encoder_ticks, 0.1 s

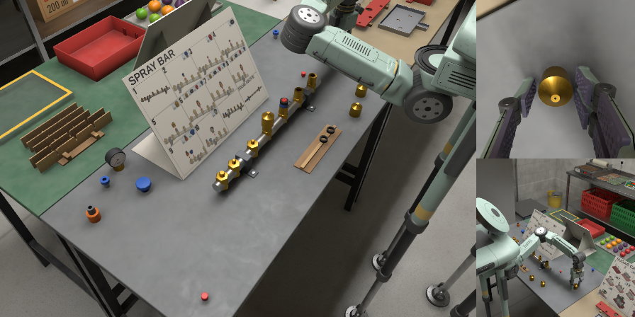R joints -17 106 87 109 -106 -87 -158, 587 -295 26, 0 0 -100, -91 41 0, 44. Torso joints 618. Base. Camera 177 935 830, 37 -55 -75, -83 -56 0
1857,3260,3043,3287,838,1057,252,44,618,0,0,2048

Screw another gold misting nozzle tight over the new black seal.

1858,3259,3043,3286,838,1057,252,25,618,0,0,2048
